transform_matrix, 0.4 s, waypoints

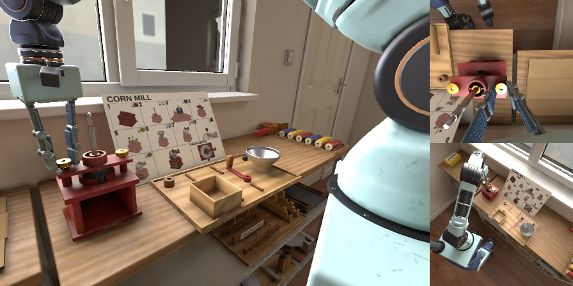R 585 124 169, 0 -1 -100, 3 100 -1, 28. Base. Camera 101 312 358, 49 -81 -32, -84 -53 5
matrix: -0.999 0.034 0.004 0.585 0.034 0.999 -0.008 0.124 -0.005 -0.008 -1.000 0.169; gripper: 0.028
base: 0.000 0.000 0.000

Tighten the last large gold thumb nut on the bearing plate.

matrix: -0.975 0.224 0.000 0.585 0.224 0.975 -0.001 0.124 0.000 -0.001 -1.000 0.169; gripper: 0.000
